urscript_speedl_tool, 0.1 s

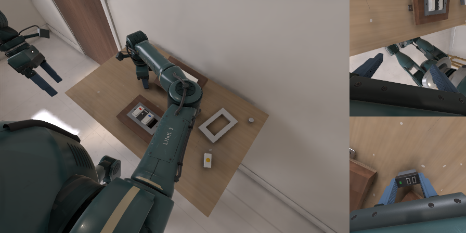R -120 608 480, 0 100 0, -10 0 99, 49. L -394 458 338, 38 87 -32, 39 -47 -80, 110. Base. Camera 647, 2 90 44, 100 -2 0

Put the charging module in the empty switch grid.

speedl(in_tool([-0.004, -0.053, -0.140, 0.00, 0.00, 0.17]), a=5) # right
rq_move(164) # right
speedl(in_tool([0.000, 0.000, 0.000, 0.00, 0.00, 0.00]), a=5) # left
rq_move(0) # left
set_base([0.000, 0.000, 0.00])
